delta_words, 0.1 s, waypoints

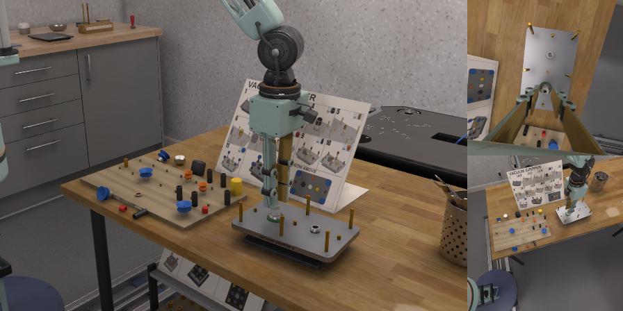R 99 539 1100, 0 100 0, -59 0 -81, 34. Base. Camera 650, 0 37 93, 100 0 0

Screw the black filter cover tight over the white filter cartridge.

R up 15 tipaway 0 B500500500
